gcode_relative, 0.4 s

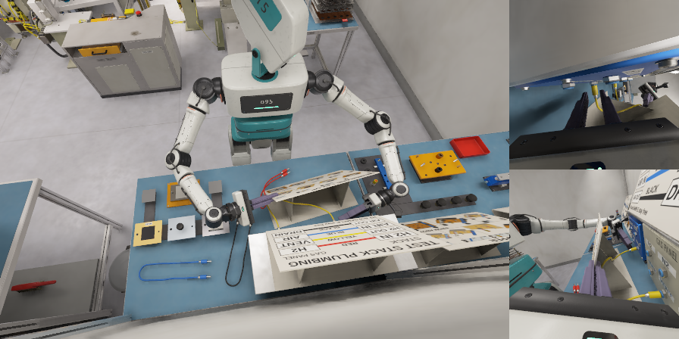R 472 4 185, -31 92 -22, 85 16 -50, 2. L 562 294 67, 29 -87 -41, 3 -42 91, 28. Base. Camera 795 -100 1060, -46 3 -89, 9 100 -1

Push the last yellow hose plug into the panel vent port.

T1 G91 G1 X0.0 Y0.0 Z0.0 A0.0 B0.0 C0.0 S0.2
T2 G91 G1 X-16.6 Y58.2 Z29.3 A6.4 B2.5 C-0.2 S28.4
